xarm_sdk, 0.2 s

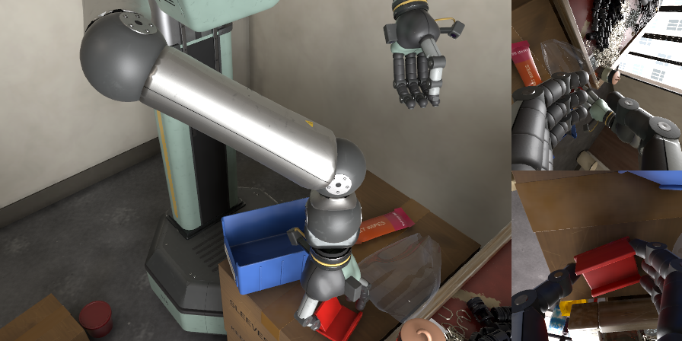R 612 -223 14, 7 2 -100, 2 100 2, 66, tips 0 -26 143, 23 42 148, 0 57 147, -23 58 147. L 521 85 268, 67 -38 -64, 56 -31 77, 20, tips 0 20 145, 23 -18 147, 0 -18 146, -23 -17 146. Camera 859 -576 711, -57 47 -67, 64 77 -1
right.set_servo_cartesian([611.6, -222.5, 13.8, 179.0, 3.7, 178.7])
right.set_gripper_position(443)
right.move_thumb(0.0, -26.0, 143.4)
right.move_index(23.0, 42.1, 147.8)
right.move_middle(0.0, 57.4, 146.6)
right.move_ring(-23.0, 57.6, 146.8)
left.set_servo_cartesian([520.9, 85.0, 267.7, 129.7, 0.3, 60.7])
left.set_gripper_position(133)
left.move_thumb(0.0, 19.6, 144.5)
left.move_index(23.0, -17.6, 146.5)
left.move_middle(0.0, -17.8, 146.2)
left.move_ring(-23.0, -17.4, 146.4)

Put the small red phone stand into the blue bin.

right.set_servo_cartesian([610.5, -221.8, 26.9, 178.9, 3.8, 178.7])
right.set_gripper_position(340)
right.move_thumb(0.0, -12.3, 138.9)
right.move_index(23.0, 21.8, 145.1)
right.move_middle(0.0, 56.9, 146.5)
right.move_ring(-23.0, 57.9, 146.7)
left.set_servo_cartesian([520.6, 85.2, 268.0, 129.7, 0.3, 60.7])
left.move_thumb(0.0, 19.4, 144.5)
left.move_index(23.0, -18.0, 146.6)
left.move_middle(0.0, -17.9, 146.2)
left.move_ring(-23.0, -17.5, 146.3)
